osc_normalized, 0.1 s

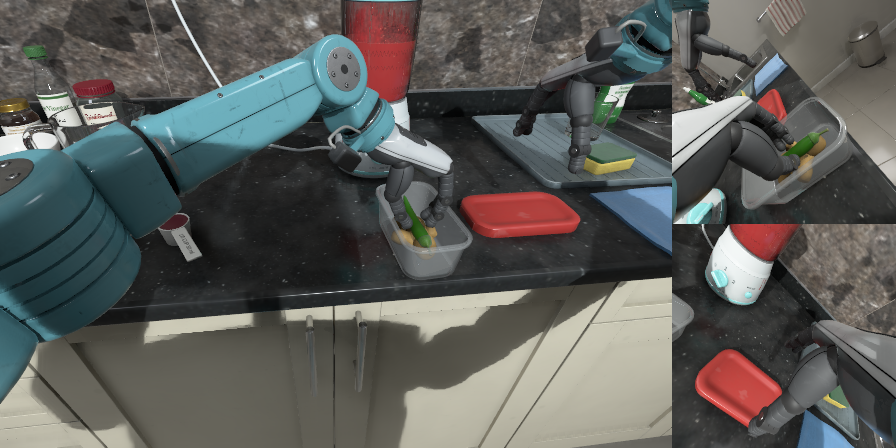R 645 -351 1026, 0 0 -100, 100 0 0, 96, tips 15 -16 121, 21 108 123, 4 110 123. L 596 -163 949, 0 -10 -99, -8 99 -10, 16, tips 15 -31 123, 21 -63 126, 4 -62 124. Camera 226 -9 1221, 80 -9 -59, -11 -99 0

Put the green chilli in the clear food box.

[0.000, 0.000, -0.009, 0.000, 0.000, 0.000, -1.00, 0.000, 0.000, 0.000, 0.000, 0.000, 0.000, 0.000, 0.000, 0.000, 0.000, -0.003, 0.036, 0.000, 0.000, 0.000, 0.45, 0.000, 0.007, -0.001, 0.000, 0.000, 0.000, 0.000, 0.000, 0.000]
